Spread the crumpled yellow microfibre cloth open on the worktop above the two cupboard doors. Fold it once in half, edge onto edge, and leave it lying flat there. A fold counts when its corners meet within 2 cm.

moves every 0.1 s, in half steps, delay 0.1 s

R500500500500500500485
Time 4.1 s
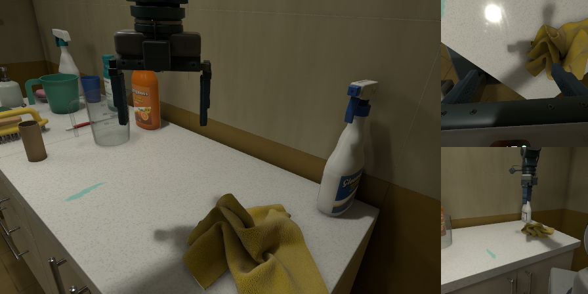C526 R480540351501600501600499506110e411451304

R505516503499506497500
R515542506501518494471
R527572509500530491500
R537596512497542487473
R541608512497548485500
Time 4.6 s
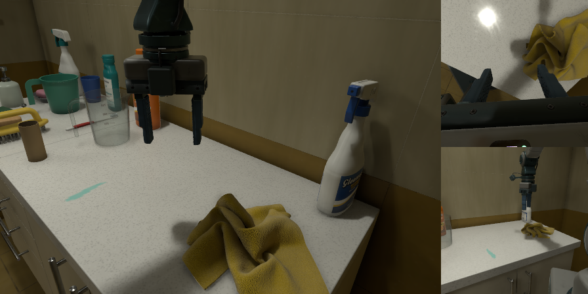C526 R485554352507600499599493485041e416454310

R540612514497548485487
R535594511496540487500
R529572510496530491500
R517542506496518494500
R506516501499508497500
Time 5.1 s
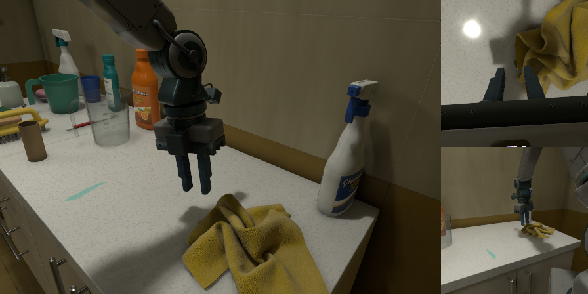C526 R494576355515599492588483455028e425464325

hold
hold
R500504500
R500518500500498500500
R499534497500496500500
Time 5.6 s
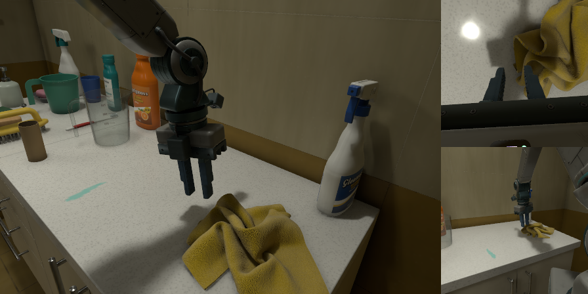C526 R494577355515599492588483455028e425465325

R500546496500496500500
R503550495500496500500
R510544494
R514534494
R513528493
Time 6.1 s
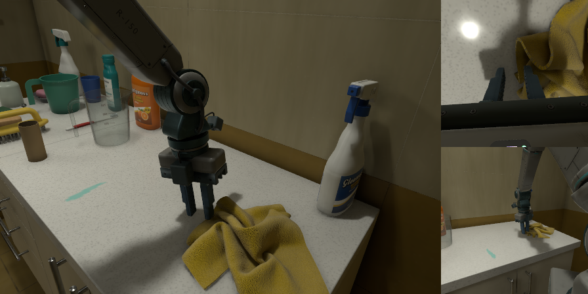C526 R496589354515599492589483457028e431470328

R506524496
R506518496
R506512496500498500486
R510514494
R506516496501500503485
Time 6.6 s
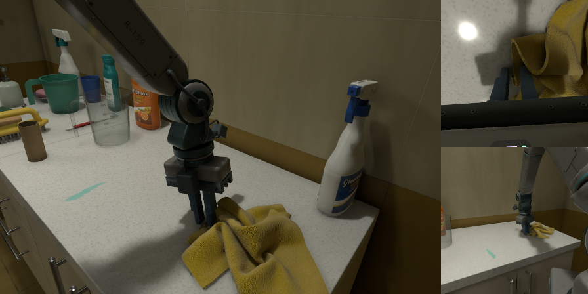C526 R498591353517598492589482458014e432472329

R505516496
R499520497
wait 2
R494496512503508508500
R486470527506518514500
R480442544510526516500
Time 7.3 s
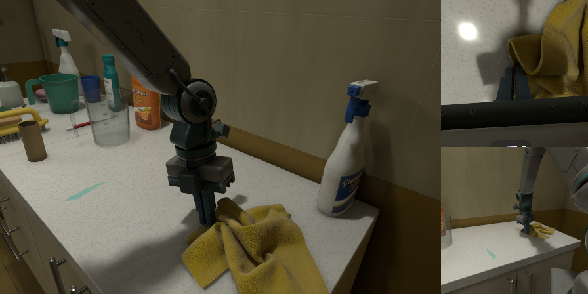C526 R498589354513599493588485454003e433471327

R474424554511534517500
R466432570511542514500
R462452584506550510500
R456474594504554505500
R453490600502556501500
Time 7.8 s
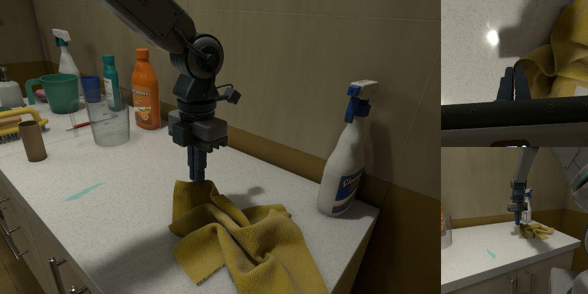C526 R490574372500600499566499425003e426470331

R453502600500556500500
R454508598500554500500
R456518594501550498500
R460528587501544498500
R463538580500536500500
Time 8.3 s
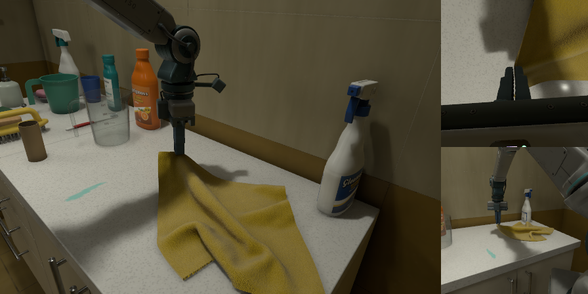C526 R477576398500600500523500403003e419478347

R467544573500532500500
R469548569501528498500
R469548565501526498500
R473542556500522500500
R480532544502516501500
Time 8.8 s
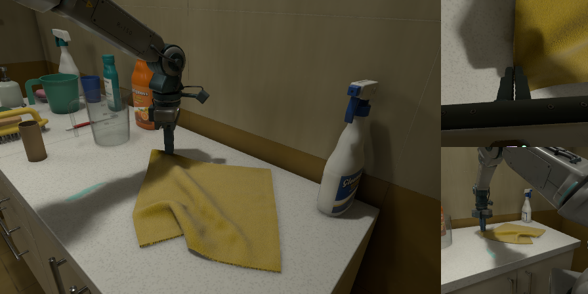C526 R469588417500600499496499400002e416492359

R487518525502508501500
hold
R500504500
R500504500500500500500
R501504498500500500526
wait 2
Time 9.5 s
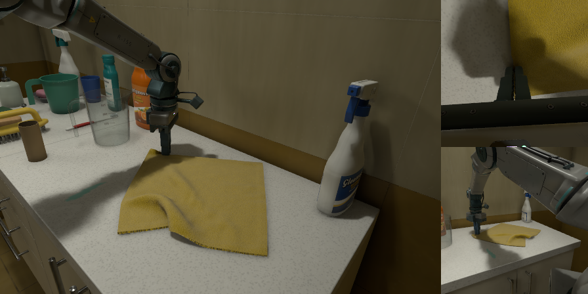C526 R467591421500600500491500400003e415494360

hold
hold
hold
R499494497
R500472496
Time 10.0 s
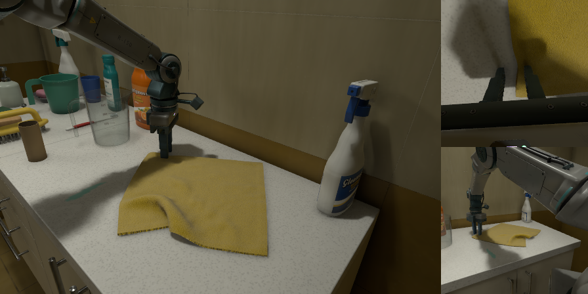C526 R467591421500600500491500400028e415494360

R498448486500496500500
R495434461500476500500
R492440437500456500500
R490464423500442500500
R491488417500434500500
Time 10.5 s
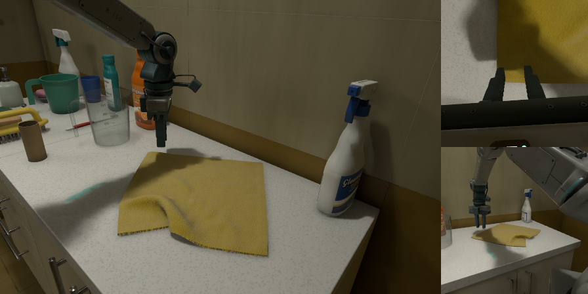C526 R465578409500600500518500402029e413479350

R489502416499430502500
R490502414499430502500
R489502416500430500500
R489502416500430500500
R489502416499430502500
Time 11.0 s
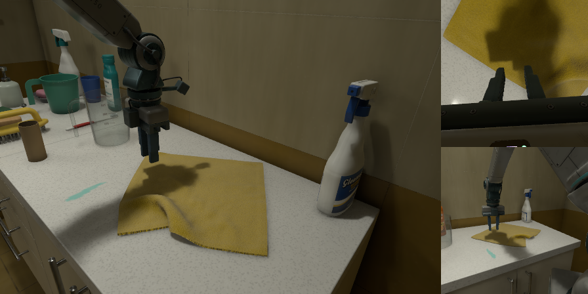C526 R462578387501600500574500432029e415466335

R489502416499430502500
R489504416500430500500
R487504415500430500500
R489502416499430502500
R490502419499432502500
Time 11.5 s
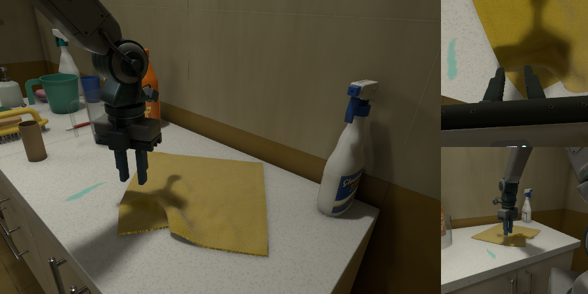C526 R459579364500600500600500490029e416458320

R492502428500440500500
R492502442500452500500
R496500469500472500500
R498500490
hold
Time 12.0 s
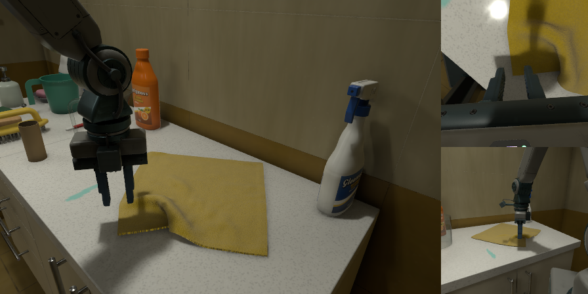C526 R458579352500600500597500526029e416455312

hold
R501520498500500500500
R500542496
R500552496499498502500
R500550496
R499544497
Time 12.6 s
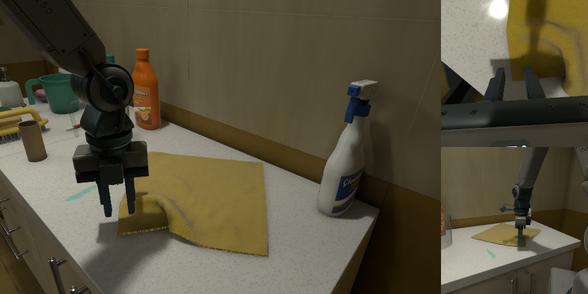C526 R458588352500600500596500526029e422459316

R499534497
R502518501
R506516501500500500486
R510516503
R508516502498500504492
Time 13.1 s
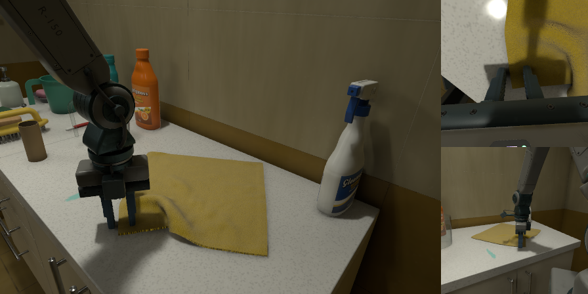C526 R459592352501600501596499526014e423460318

R506516501499500502493
hold
hold
hold
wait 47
R491496500499506502500
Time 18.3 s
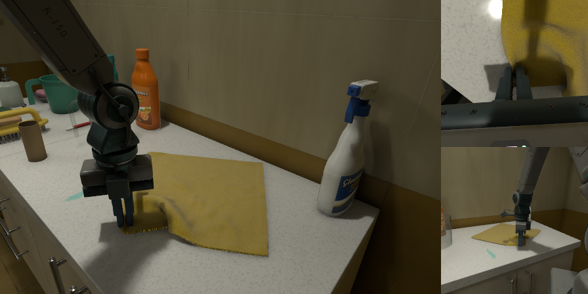C526 R460592352501600501596499527005e424460318

R479478498499512502500
R462462496499524502500
R448458496500534500500
R439486496500538500500
R437516495498536499500
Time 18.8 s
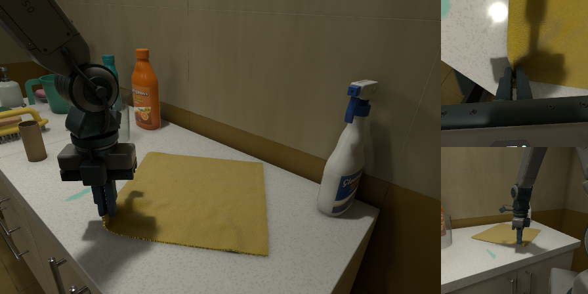C526 R449585351500600501600500504005e413455315

R446530495498528499500
R461526498500516500500
R479516498500508500500
hold
hold
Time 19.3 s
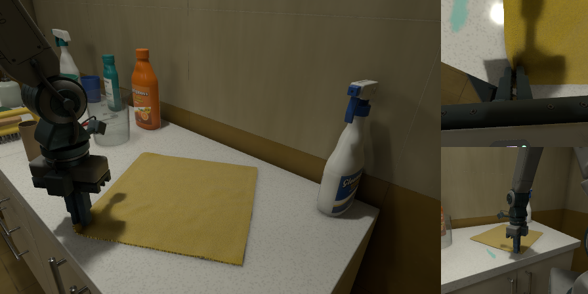C526 R440590350501600500599499489005e411455318

hold
R500500500501500503523
hold
R500500500500500500500
hold
R502486501
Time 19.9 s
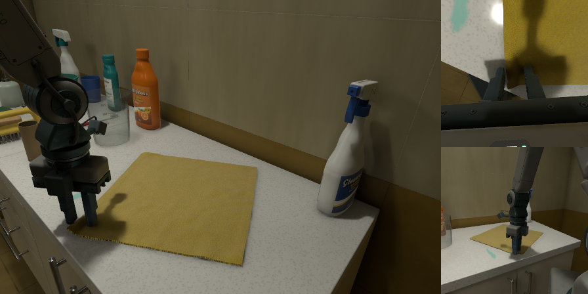C526 R440590350500600500599500489028e411455318

R507462499
R524444497
R550438494
R578452493500502500500
R598476489500504500500
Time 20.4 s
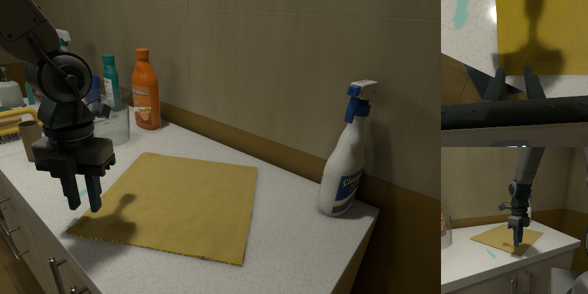C526 R448578350500600500599500489028e409452310

R610498487
R615504487500504500500
R615506487500504500500
R613504486500504500500
R615506487
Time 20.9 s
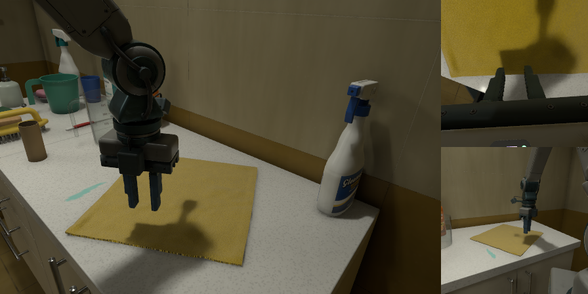C526 R477577346500600500599500485028e424459313

R615504487501504498500
R612504488
R610504487500504500500
R596504488
R573504493501502498500
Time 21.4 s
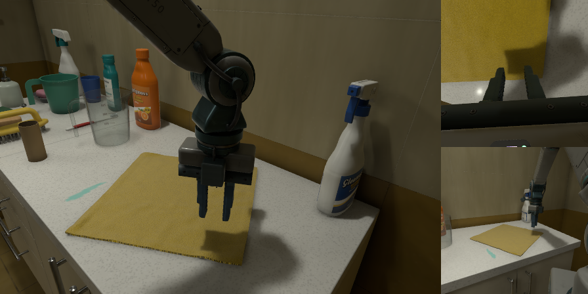C526 R507578342499600500598501482028e442471314

R543502495
R517500497
hold
hold
hold
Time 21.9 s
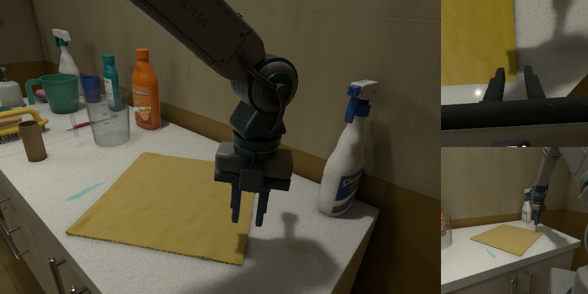C526 R515579341500600500598500482028e445474314

hold
R496520498
R493540496
R493552496
R495550497
R496544498
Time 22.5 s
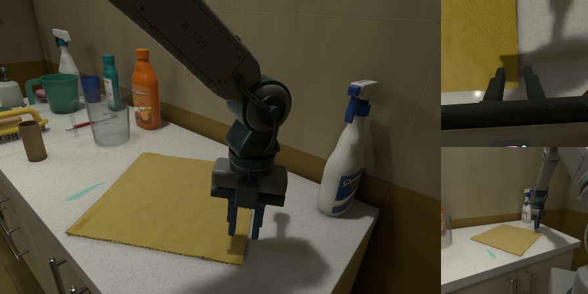C526 R513588340500600500598500482028e447477316

R498534499
R496520500
R490512502500500500485
R487512503
R486512502497500501476
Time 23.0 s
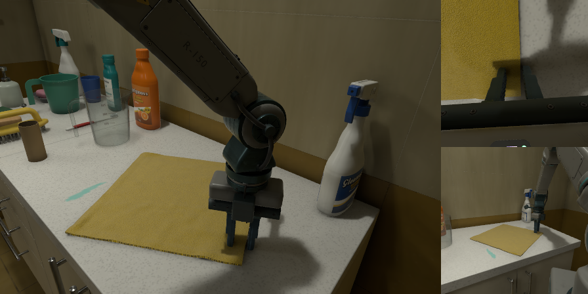C526 R512592341500600501598500482013e448478316

R493512501
hold
R496512500500500500500
hold
hold
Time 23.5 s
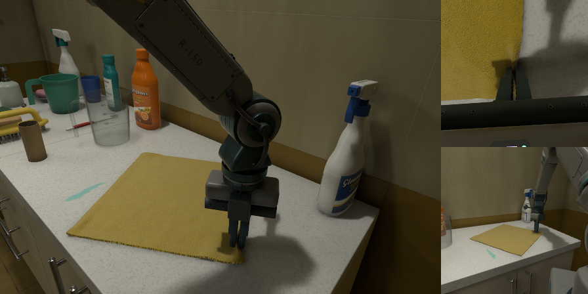C526 R512592341501600500598499481004e447478316

R488488501
R478462504
R462436508499500497500
R446428508498500495500
R429438511498500490500
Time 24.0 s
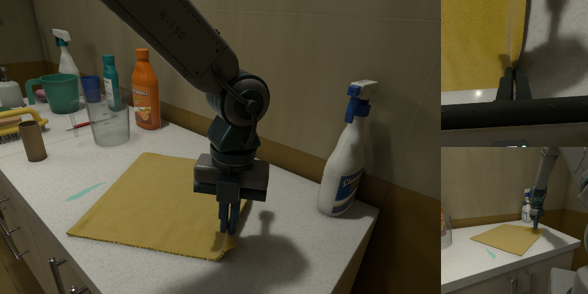C526 R504581342502600500598498482004e438469315

R419454513497500487500
R414464514497500487500
R411472515496500487500
R411480515497500485500
R409488516497500485500
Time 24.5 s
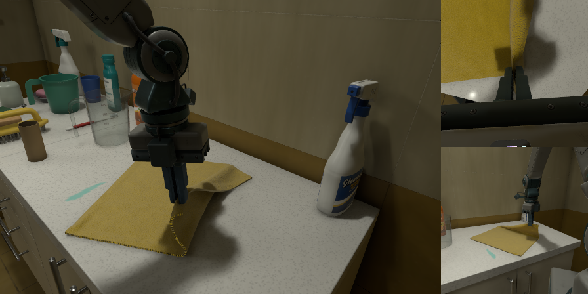C526 R481571346515599497597485482004e416455314

R409496516497500485500
R409504516497500485500
R410512514496500487500
R412518513497500487500
R429520511498500490500
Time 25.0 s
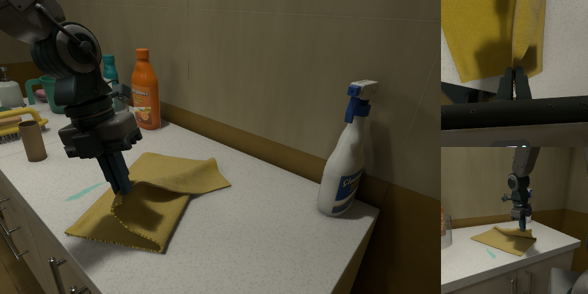C526 R457573350528596495594472482004e399450314

R449518508498500495500
R473512504
hold
hold
R501500498501500498500
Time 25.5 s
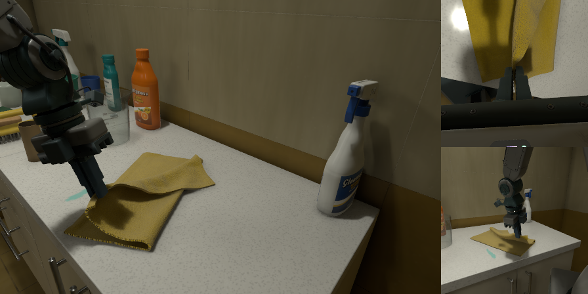C526 R450576352530595494594470483004e395450316

R500500500
hold
hold
hold
R486508502500504500500
R471518503
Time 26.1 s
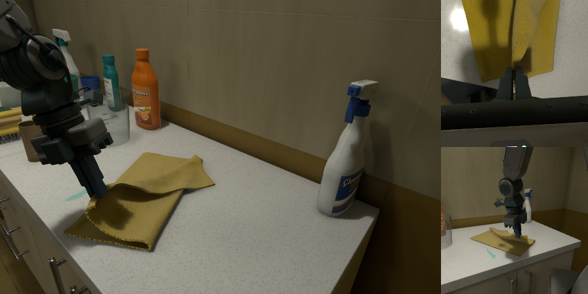C526 R449576352530595494593469481004e395451316

R471534503498502499500
R482546500498502499500
R491548500
R495542502
R495524502
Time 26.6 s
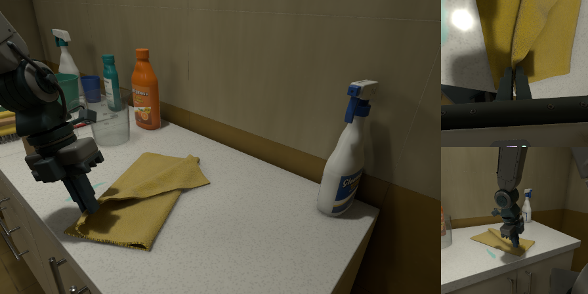C526 R444587352530595493593469480004e394455326

hold
R500500500
hold
hold
hold
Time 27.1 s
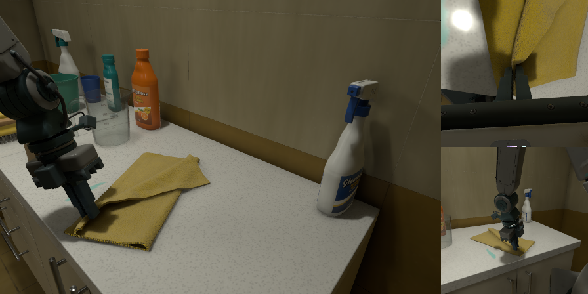C526 R444588352530595493593469480004e394456328

R501498498500500500524
hold
R500500500
hold
R501488503
R505464503
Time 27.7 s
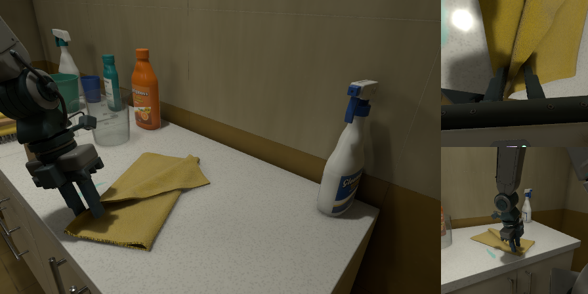C526 R444588352530595493593469480028e394455327

R520446515501506503500
R541440530504516506500
R562456545503528511500
R577480555504536513500
R585500562506542514500e571538545
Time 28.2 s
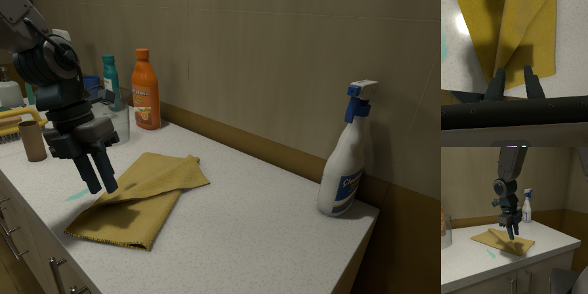C526 R454576359524597491591475466028e401455323

R587506563508544515500
R587506563509544514500
R588506565511542513500
R588506565512542511500
R588504561512542511500
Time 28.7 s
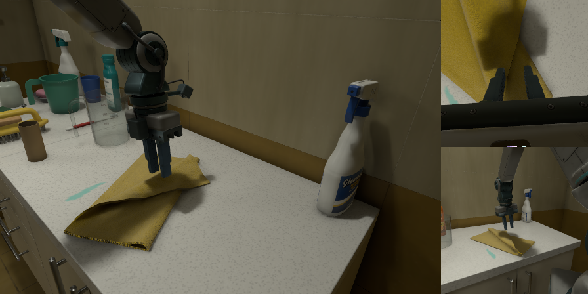C526 R477577376507599493572490432028e421469335

R575504554512538508500
R557502543511528505500
R535500525507518504500
R515500510
hold
